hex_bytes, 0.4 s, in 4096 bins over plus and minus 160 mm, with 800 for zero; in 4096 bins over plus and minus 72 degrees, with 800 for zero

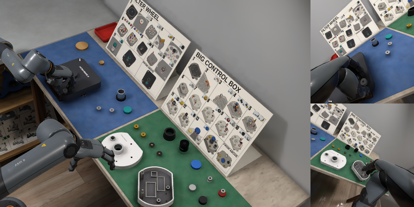R -115 1107 810, 0 100 0, 94 0 35, 96, tips 17 -13 122, 29 106 123, 6 107 125, -18 107 121. L -274 1252 1284, 0 100 -1, -72 0 -69, 28, tips 17 -24 123, 26 -69 125, 6 -69 124, -13 -40 67. Base. Camera 2180, 6 71 70, 100 -8 0

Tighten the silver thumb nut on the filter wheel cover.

8008008008008008000008008008008008008008008008008008008007FD7FE8058048027EFBC87FF7E58007FA8337F380080C7FF800800800800800800
